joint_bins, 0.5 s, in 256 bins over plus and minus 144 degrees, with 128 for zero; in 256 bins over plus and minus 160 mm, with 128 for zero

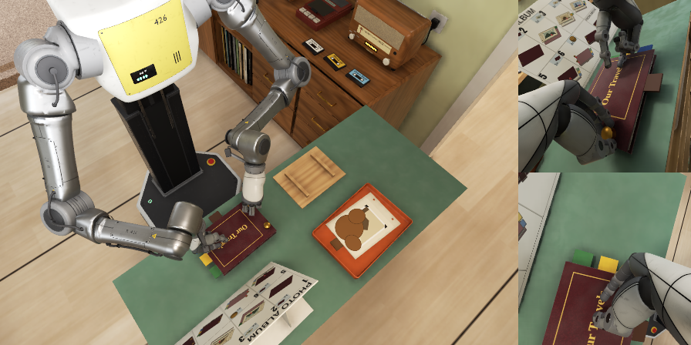R joints 22 30 -30 99 -138 94 -33, 520 -111 56, 24 67 -70, -23 -67 -71, 10, tips 16 32 134, 16 69 136, 7 47 80, -11 44 71. L joints 23 34 -65 118 12 -64 37, 472 44 48, 1 2 -100, -75 66 0, 15, tips 16 -33 134, 26 -65 135, 6 -62 135, -11 -45 62. Torso joints 847. Base. Camera 851 -241 1108, -38 32 -87, 63 78 1

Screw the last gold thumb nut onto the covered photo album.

128 128 128 128 128 128 128 52 128 128 128 128 129 127 128 128 128 128 128 128 156 135 109 121 183 148 69 0 127 128 128 127 129 127 128 128 128 128 127 127 128 128 128 128
